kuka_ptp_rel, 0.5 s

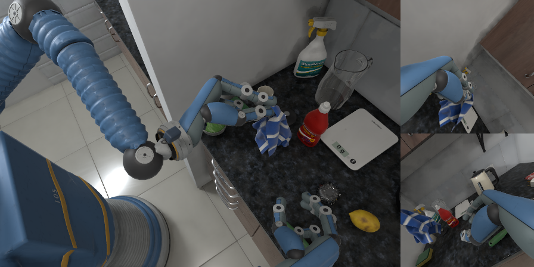R joints 157 48 -10 113 -72 23 84, 727 -420 161, 43 78 -45, 87 -49 -2, 40, tips 26 42 198, 41 107 200, 11 108 200, -19 65 106. L joints 124 -7 72 91 47 91 11, 760 -213 353, 84 -48 -26, -50 -87 0, 0, tips 24 -63 198, 42 -78 199, 11 -80 197, -18 -69 90. Torso joints 134. Camera 488 -458 865, 17 46 -87, 85 -52 -10

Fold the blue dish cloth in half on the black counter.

R: PTP_REL {A1 -10.10, A2 2.17, A3 9.10, A4 -3.51, A5 -17.52, A6 8.39, A7 26.47}
R: GRIP(28.8)
R: SET_thumb({thumb_x 0.6, thumb_y 4.7, thumb_z -1.5})
R: SET_index({index_x 0.0, index_y -3.6, index_z -1.0})
R: SET_middle({middle_x 0.0, middle_y -3.0, middle_z -1.0})
R: SET_ring({ring_x 0.1, ring_y -0.2, ring_z -1.7})
L: PTP_REL {A1 0.02, A2 0.06, A3 0.01, A4 0.08, A5 -0.01, A6 0.00, A7 0.04}
